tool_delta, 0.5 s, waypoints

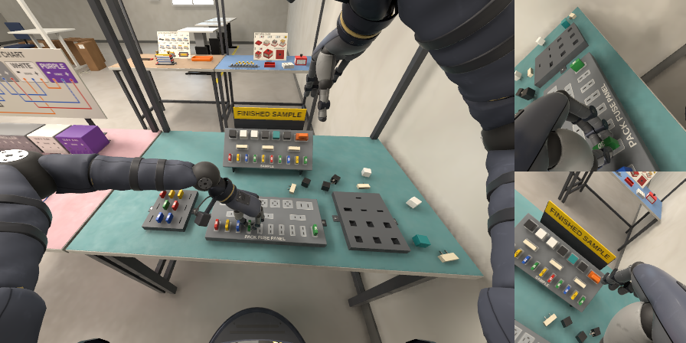R 124 153 363, 0 100 0, 0 0 100, 96, tips 15 -12 123, 21 106 124, 4 106 125, -13 107 122, -28 104 102. L -25 500 265, 0 100 0, -100 0 8, 3, tips 15 -38 124, 24 -57 124, 6 -56 125, -10 -43 57, -22 -42 51. Base. Head 0 45. Camera 553, 0 71 71, 100 0 0

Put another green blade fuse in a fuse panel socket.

R500501500t500500500 L500501511500500500497t503472487i497513494m499513493r500500499l500500499
